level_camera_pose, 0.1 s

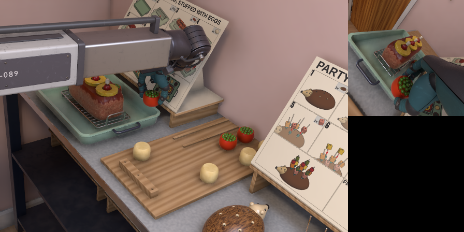R 9 619 1116, 3 100 4, -81 0 59, 44, tips 15 16 122, 23 76 123, 6 75 123, -8 29 66, -17 31 58. Base. Camera 731, 6 52 85, 99 -12 0
R502655529503600504419500559044t500500500i500500500m500500500r500500500l500500500 B500500500

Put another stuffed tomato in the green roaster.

R497656537503600504416500554029t501516497i500491499m500493498r500500498l501500499
